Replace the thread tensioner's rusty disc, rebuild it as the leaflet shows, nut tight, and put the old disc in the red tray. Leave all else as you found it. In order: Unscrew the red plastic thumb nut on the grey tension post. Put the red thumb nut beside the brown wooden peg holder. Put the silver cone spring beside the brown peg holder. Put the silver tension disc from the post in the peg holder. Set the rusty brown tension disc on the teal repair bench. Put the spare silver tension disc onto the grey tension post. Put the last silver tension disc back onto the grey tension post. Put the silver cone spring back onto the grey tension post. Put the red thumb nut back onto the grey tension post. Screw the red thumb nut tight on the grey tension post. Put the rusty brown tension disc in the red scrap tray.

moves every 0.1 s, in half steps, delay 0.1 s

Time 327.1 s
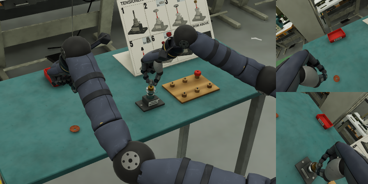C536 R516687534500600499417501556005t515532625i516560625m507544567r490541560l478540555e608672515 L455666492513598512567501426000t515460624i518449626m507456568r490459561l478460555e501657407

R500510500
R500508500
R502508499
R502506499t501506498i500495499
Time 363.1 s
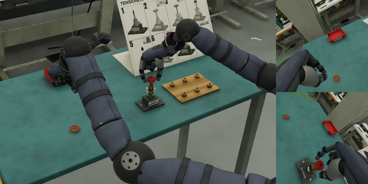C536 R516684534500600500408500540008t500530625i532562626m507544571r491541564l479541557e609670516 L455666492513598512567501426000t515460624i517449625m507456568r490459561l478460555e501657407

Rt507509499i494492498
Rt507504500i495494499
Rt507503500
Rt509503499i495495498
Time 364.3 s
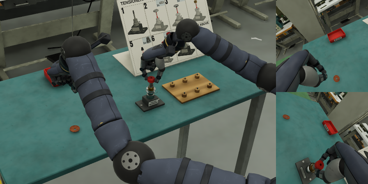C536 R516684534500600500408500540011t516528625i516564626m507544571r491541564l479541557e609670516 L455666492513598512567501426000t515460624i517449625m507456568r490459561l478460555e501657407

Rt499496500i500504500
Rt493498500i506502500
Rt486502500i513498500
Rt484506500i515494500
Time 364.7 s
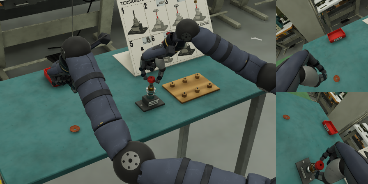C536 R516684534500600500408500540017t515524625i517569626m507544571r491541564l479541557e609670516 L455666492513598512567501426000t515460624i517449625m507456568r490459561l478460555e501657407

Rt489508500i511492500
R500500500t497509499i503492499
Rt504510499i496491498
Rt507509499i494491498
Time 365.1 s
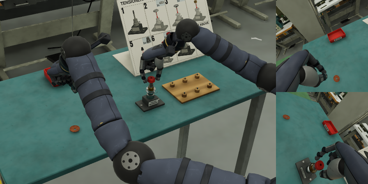C536 R516684534500600500408500540006t500532625i532561626m507544571r491541564l479541557e609670516 L455666492513598512567501426000t515460624i517449625m507456568r490459561l478460555e501657407

Rt507505500i495494499
Rt507504500
Rt508503500i495495498
Rt509504499i494495498
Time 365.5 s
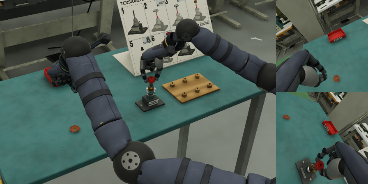C536 R516684534500600500408500540003t503534625i529559626m507544571r491541564l479541557e609670516 L455666492513598512567501426000t515460624i517449625m507456568r490459561l478460555e501657407

Rt510504498i493495497
Rt511505498i493495497
Rt511506498i493494498
Rt510508498i494493498
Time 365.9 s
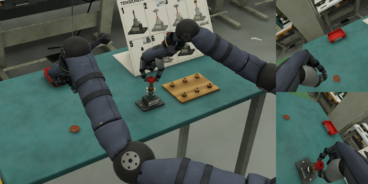C536 R515684534500600500408500540009t509529625i522563626m507544571r491541564l479541557e609670516 L455666492513598512567501426000t515460624i517449625m507456568r490459561l478460555e501657407

Rt508509498
Rt504499500i498501500
Rt502496500i499504500
Rt501496500i499505500
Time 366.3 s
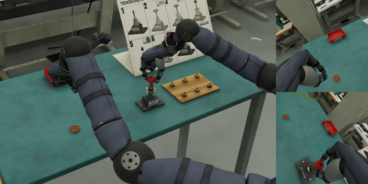C536 R516684534500600500408500540012t517528625i515565626m507544571r491541564l479541557e609670516 L455666492513598512567501426000t515460624i517449625m507456568r490459561l478460555e501657407

Rt496497500i504503500
Rt489500500i511500500
Rt484505500i515495500
Rt485508499i513493499
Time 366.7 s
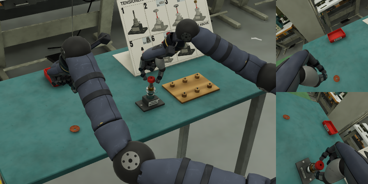C536 R516684534500600500408500540018t513524625i520569626m507544571r491541564l479541557e609670516 L455666492513598512567501426000t515460624i517449625m507456568r490459561l478460555e501657407

Rt493509499i506492499
Rt502509499i499492499
Rt507509499i495491498
Rt508506500i495493499
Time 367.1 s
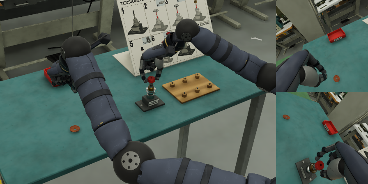C536 R516684534500600500408500540003t500534624i531560625m507544571r491541564l479541557e609670516 L455666492513598512567501426000t515460624i517449625m507456568r490459561l478460555e501657407

Rt507504500i495494499
Rt508504500i495495498
Rt508504499i494495497
Rt510504499i494495498
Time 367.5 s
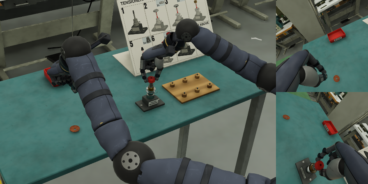C536 R515684534500600500408500540004t503534625i528560626m507544571r491541564l479541557e609670516 L455666492513598512567501426000t515460624i517449625m507456568r490459561l478460555e501657407

Rt511504498i493495498
Rt511506498i493494498
Rt510507498i494493498
Rt508508498i496492498
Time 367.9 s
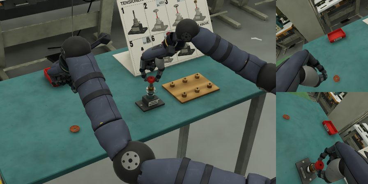C536 R516684534500600500408500540010t511529625i520564626m507544571r491541564l479541557e609670516 L455666492513598512567501426000t515460624i517449625m507456568r490459561l478460555e501657407

Rt504500500i497501500
Rt503497500i499503500
Rt502496500i499505500
Rt499497500i501504500
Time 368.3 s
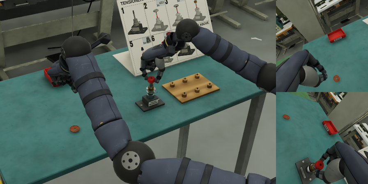C536 R516684534500600500408500540013t516527625i515566626m507544571r491541564l479541557e609670516 L455666492513598512567501426000t515460624i517449625m507456568r490459561l478460555e501657407

Rt492499500i508501500
Rt485503500i514497500
Rt484507499i515493499
Rt490508499i509492499
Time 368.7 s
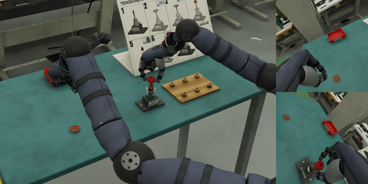C536 R516684534500600500408500540017t509525625i523568626m507544571r491541564l479541557e609670516 L455666492513598512567501426000t515460624i517449625m507456568r490459561l478460555e501657407

Rt499509499i501492499
Rt505509500i495491499
Rt507509499i494491498
Rt507505500i496494498
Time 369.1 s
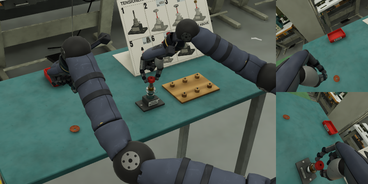C536 R516684534500600500408500540002t501534624i530559626m507544571r491541564l479541557e609670516 L455666492513598512567501426000t515460624i517449625m507456568r490459561l478460555e501657407

Rt508504500i496495498
Rt509503499i495495498
Rt510503499i494495498
Rt510504499i493495498
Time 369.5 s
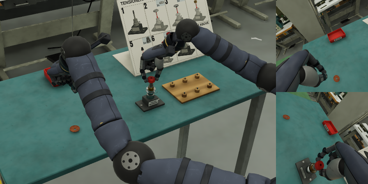C536 R516684534500600500408500540004t504533625i528560626m507544571r491541564l479541557e609670516 L455666492513598512567501426000t515460624i517449625m507456568r490459561l478460555e501657407

Rt511505498i493494497
Rt510507498i493494498
Rt510508498i495492498
Ri497492498
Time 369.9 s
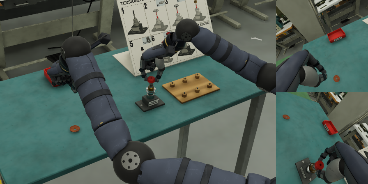C536 R516684534500600500408500540010t512529625i519564626m507544571r491541564l479541557e609670516 L455666492513598512567501426000t515460624i517449625m507456568r490459561l478460555e501657407

Rt503499500i498502500
Rt502496500i499505500
Rt501496500
Rt495497500i505503500
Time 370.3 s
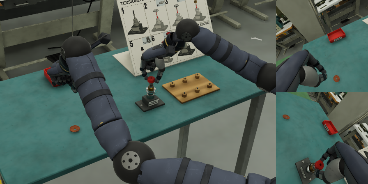C536 R516684534500600500408500540014t517526625i515566626m507544571r491541564l479541557e609670516 L455666492513598512567501426000t515460624i517449625m507456568r490459561l478460555e501657407

Rt487501500i512499500
Rt483506500i515494500
Rt488508499i512492499
Rt496509499i505492499
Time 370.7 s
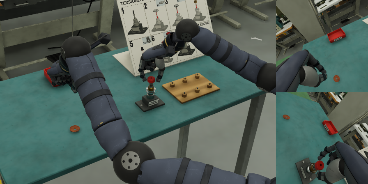C536 R516684534500600500408500540015t505526625i526567626m507544571r491541564l479541557e609670516 L455666492513598512567501426000t515460624i517449625m507456568r490459561l478460555e501657407

Rt504509499i498492498
Rt506509499i494491498
Rt507505500
Rt507504500i496494499
